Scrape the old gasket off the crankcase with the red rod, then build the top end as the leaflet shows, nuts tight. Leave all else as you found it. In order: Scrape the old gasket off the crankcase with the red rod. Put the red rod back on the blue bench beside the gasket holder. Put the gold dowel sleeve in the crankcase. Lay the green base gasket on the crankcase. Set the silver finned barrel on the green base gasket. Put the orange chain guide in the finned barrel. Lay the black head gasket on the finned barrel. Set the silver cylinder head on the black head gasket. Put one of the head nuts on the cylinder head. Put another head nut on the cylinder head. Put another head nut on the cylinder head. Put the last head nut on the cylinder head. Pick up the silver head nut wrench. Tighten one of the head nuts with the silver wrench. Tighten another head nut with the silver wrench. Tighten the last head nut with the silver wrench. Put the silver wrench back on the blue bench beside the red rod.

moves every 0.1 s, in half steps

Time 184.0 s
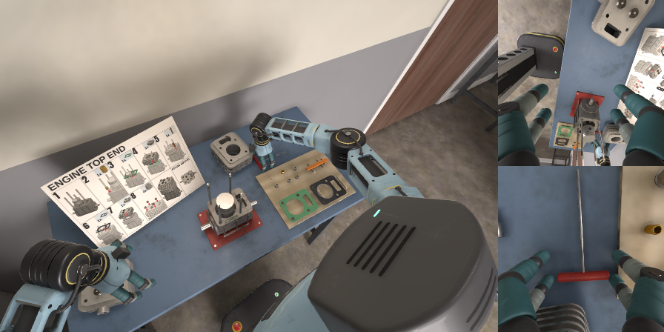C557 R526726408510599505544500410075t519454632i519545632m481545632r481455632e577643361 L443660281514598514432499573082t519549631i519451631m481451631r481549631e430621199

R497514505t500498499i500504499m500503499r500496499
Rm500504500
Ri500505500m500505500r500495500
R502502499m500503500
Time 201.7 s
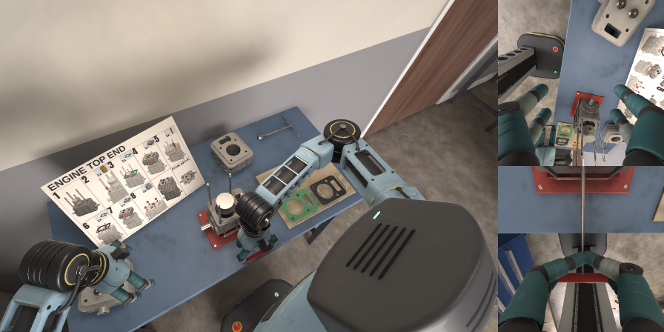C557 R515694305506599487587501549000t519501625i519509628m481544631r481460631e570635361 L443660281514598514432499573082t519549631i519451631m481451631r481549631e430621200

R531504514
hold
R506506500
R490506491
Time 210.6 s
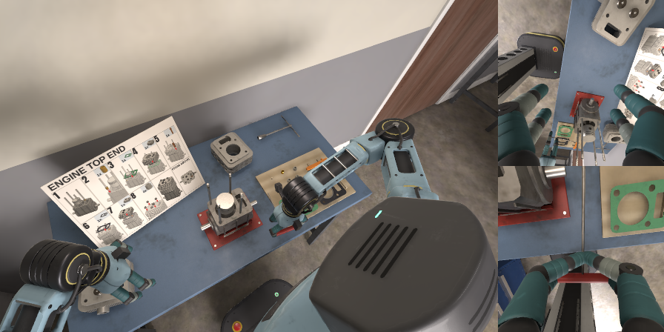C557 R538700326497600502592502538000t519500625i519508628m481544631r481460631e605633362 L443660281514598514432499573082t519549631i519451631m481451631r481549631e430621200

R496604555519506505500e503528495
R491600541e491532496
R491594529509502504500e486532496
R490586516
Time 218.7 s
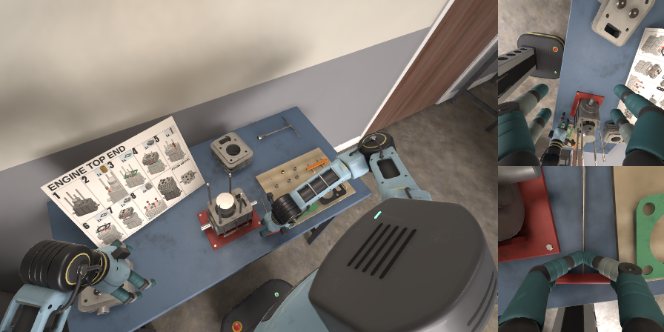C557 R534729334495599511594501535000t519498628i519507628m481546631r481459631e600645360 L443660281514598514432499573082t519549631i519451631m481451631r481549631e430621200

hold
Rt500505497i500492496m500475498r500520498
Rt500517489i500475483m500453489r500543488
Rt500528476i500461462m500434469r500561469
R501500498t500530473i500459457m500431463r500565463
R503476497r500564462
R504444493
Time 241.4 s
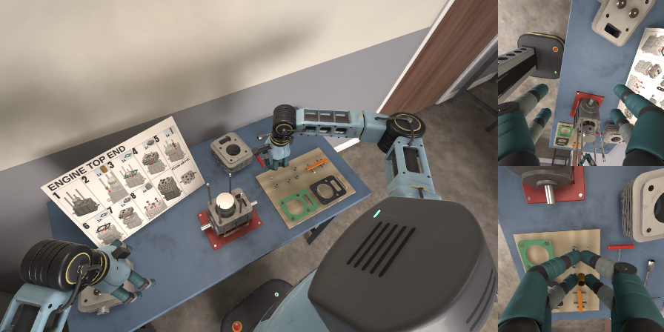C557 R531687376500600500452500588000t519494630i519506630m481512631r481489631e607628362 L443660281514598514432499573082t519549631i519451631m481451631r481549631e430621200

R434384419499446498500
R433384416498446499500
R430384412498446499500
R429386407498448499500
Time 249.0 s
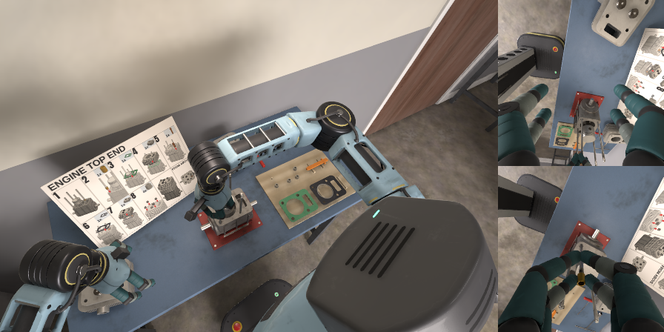C557 R487664323500600500415501552000t519494630i519506630m481512631r481489631e555615356 L443660281514598514432499573082t519549631i519451631m481451631r481549631e430621200

hold
R504502499
hold
hold
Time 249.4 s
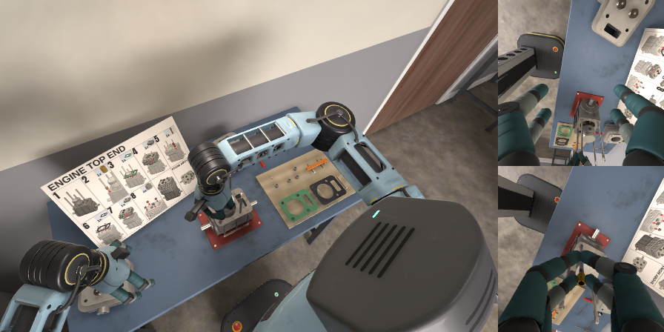C557 R487665323500600500415501552000t519494630i519506630m481512631r481489631e555616356 L443660281514598514432499573082t519549631i519451631m481451631r481549631e430621200

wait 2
R504500499
R505502497
R504508499
R502514499
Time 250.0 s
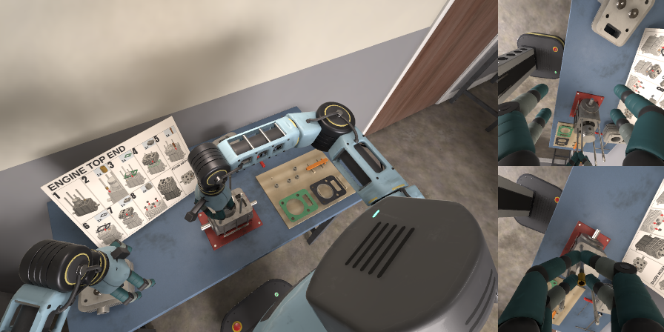C557 R487665323500600500415501552000t519494630i519506630m481512631r481489631e555616356 L443660281514598514432499573082t519549631i519451631m481451631r481549631e430621200

R502522501505500497500
R502530501512500493500
R501544498522500485500
R500558494532500481500
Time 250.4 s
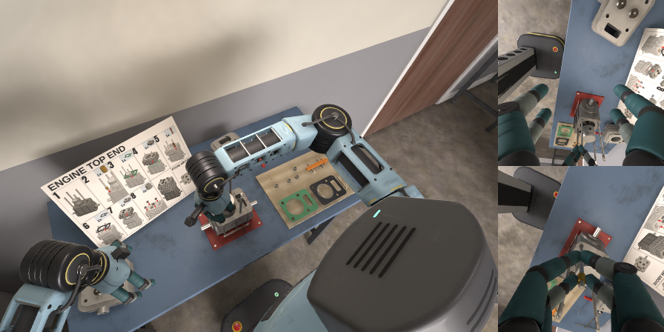C557 R486670323504600505415501552000t519494630i519506630m481512631r481489631e553617355 L443660281514598514432499573082t519549631i519451631m481451631r481549631e430621200

R500570494537500477500
R499576496539500477500
R499578498531500483500
R501576498519498490500
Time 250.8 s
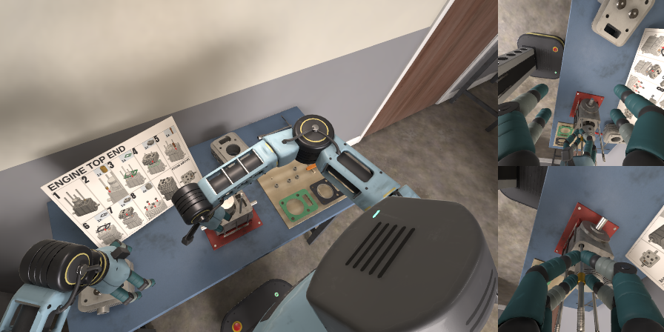C557 R486682323517595525415501552000t519494630i519506630m481512631r481489631e542619347 L443660281514598514432499573082t519549631i519451631m481451631r481549631e430621200

R504574499
R506570500
R504560499502500501500
R503548497
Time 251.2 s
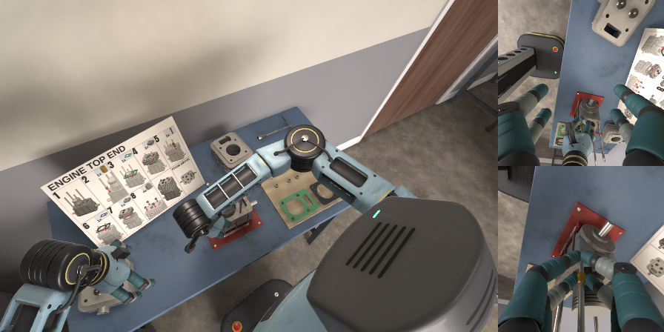C557 R486693323519594529414501552000t519494630i519506630m481512631r481489631e540624345 L443660281514598514432499573082t519549631i519451631m481451631r481549631e430621200

R503536497
R504524499499500502500
R504514499
hold
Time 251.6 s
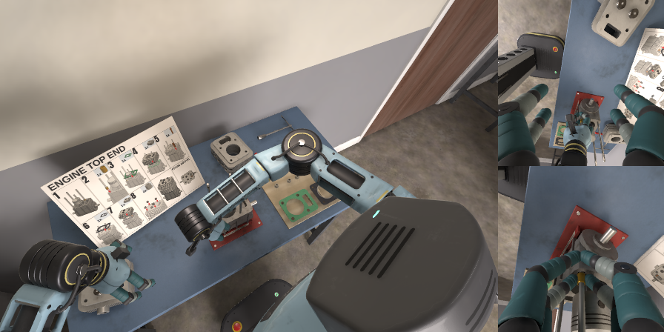C557 R486699323519594529415501552000t519494630i519506630m481512631r481489631e540626344 L443660281514598514432499573082t519549631i519451631m481451631r481549631e430621200

hold
hold
R502500501500500500500
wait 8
Rt500502499i500496497m500491496r500508496
Rt500494500i500504499m500499498r500500498
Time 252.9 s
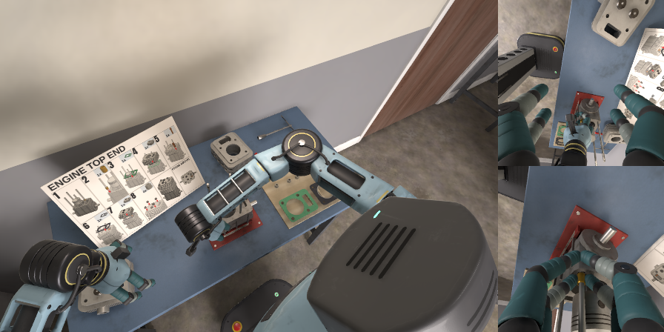C557 R486699323519594529415501552000t519493630i519506630m481512631r481489631e540626344 L443660281514598514432499573082t519549631i519451631m481451631r481549631e430621200

Rt500487501i500513501m500508500r500492500
Rt500485501i500516501m500510500r500490500
Ri500513502m500511501r500489501
Rm500510500r500494500
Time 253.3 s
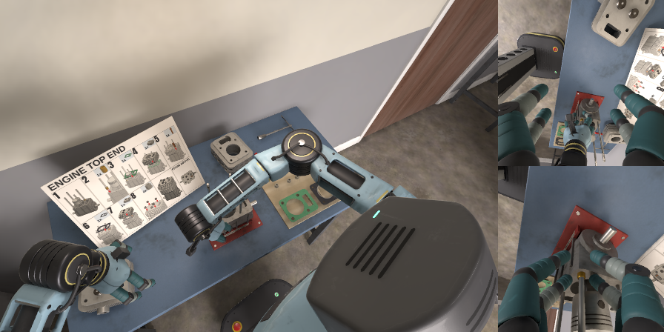C557 R486699323519594529415501552025t519479631i519520631m481520631r481479631e540626344 L443660281514598514432499573082t519549631i519451631m481451631r481549631e430621200

Rm500508500
R502498499
R498480491m500500501
R491452477m500497500
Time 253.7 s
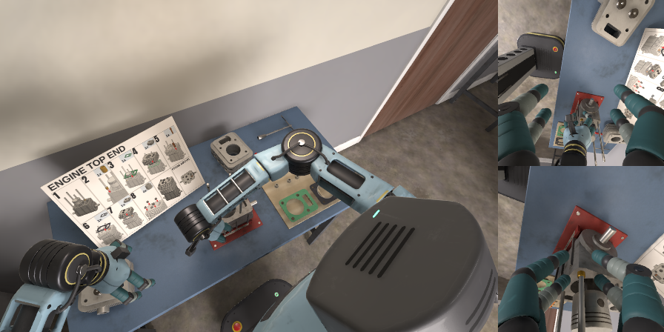C557 R486698322519594529415501552028t519478631i519522631m481526631r481478631e539626344 L443660281514598514432499573082t519549631i519451631m481451631r481549631e430621200

R487414472m500496500
R486382474
R490358483e497420489
R498346491e502394484
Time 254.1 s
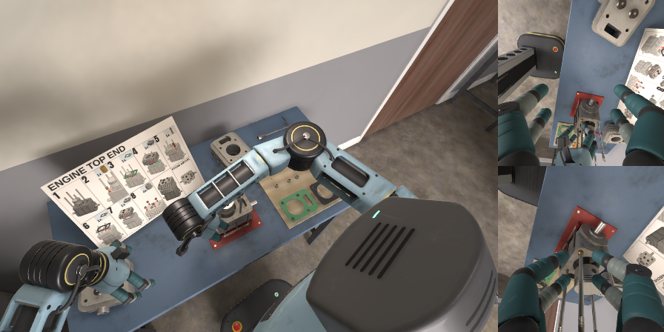C557 R483682319518594529415500552028t519478631i519522631m481523631r481478631e538618342 L443660281514598514432499573082t519549631i519451631m481451631r481549631e430621200

R503356497e509390482
R503378497e510400476
R503414497e508428477
Re504458485
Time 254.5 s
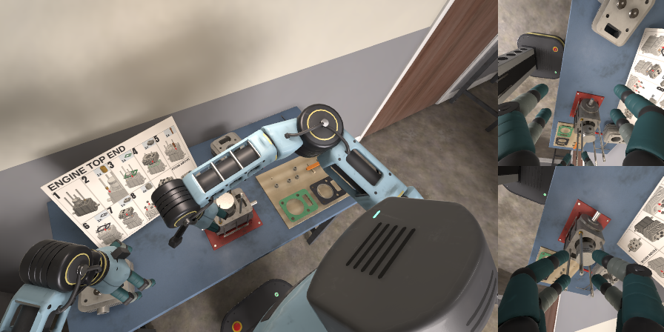C557 R483660318518594529414500552028t519478631i519522631m481522631r481478631e540601340 L443660281514598514432499573082t519549631i519451631m481451631r481549631e430621200

R502480499
hold
hold
hold
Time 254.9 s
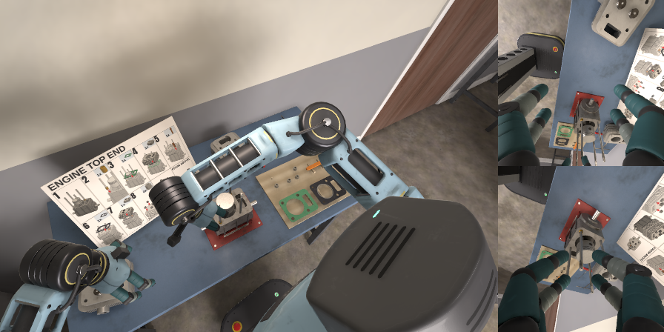C557 R483658318518594529415501552028t519478631i519522631m481522631r481478631e540599339 L443660281514598514432499573082t519549631i519451631m481451631r481549631e430620200

R521500506500522500500t500494500i500506500m500506500r500494500
R540500514500546500500i500507500
R568496526500576500500t500485500i500516500m500515500r500485500e540480529
R585492537500596500500t500495500i500505500m500505500r500495500e560470538
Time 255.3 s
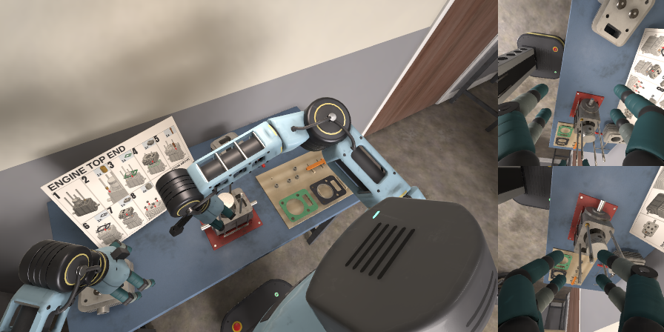C557 R490658320525594523432500573047t519468631i519531632m481531631r481469631e543598341 L443660281514598514432499573082t519549631i519451631m481451631r481549631e430620200

R599488540500608500500t500486500i500514500m500514500r500486500e577470547
R607488542498614499500t500496500i500505500m500505500r500495500e591478555
R607494542498618499500t500485500i500516500m500516500r500484500
R607500540498620499500t500496500i500505500m500505500r500495500
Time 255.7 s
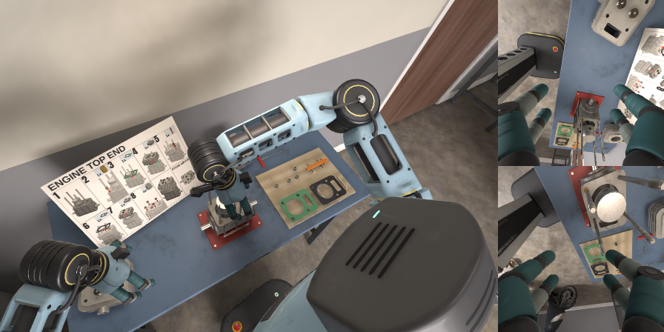C557 R507657327533594503490500599068t519457631i519542632m481542631r481458631e557594350 L443660281514598514432499573082t519549631i519451631m481451631r481549631e430621200

R609516541502620499500t500486500i500515500m500515500r500485500
R613532542504618499500t500495500i500506500m500506500r500494500e633506543
R615554542506618500500t500484500i500517500m500517500r500483500e642514535
R619572543510616501500t500484499i500517499m500517499r500483499e649522524
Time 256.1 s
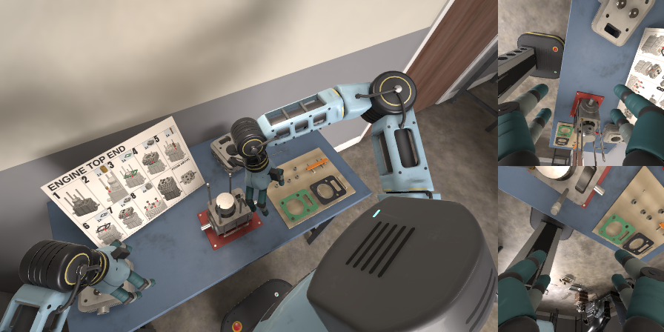C557 R524663334528595484555498584094t519445632i519554632m481554632r481446632e579594358 L443660281514598514432499573082t519549631i519451631m481451631r481549631e430621199

R618586547513616499500e651534515
R617594549513614499500e652548502
R614602546515614500500t500498500r500497500e654582495
R611608543515612500500e660610480
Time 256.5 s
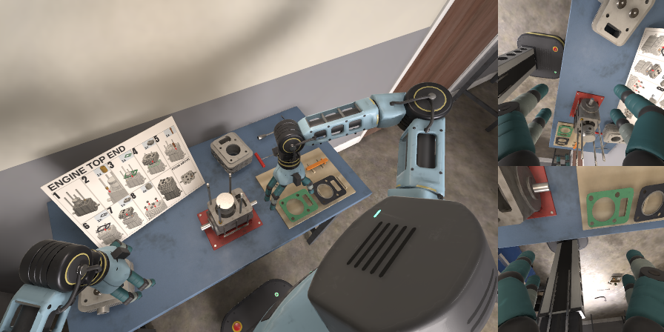C557 R542679342514596477594494532112t519434631i519566631m481566631r481434631e605602360 L443660281514598514432499573082t519549631i519451631m481451631r481549631e430621199

R611614541516612500500e658620458
R613616542516614500500e650608434
R610612539519614499500e631584418
R603608533519614499500
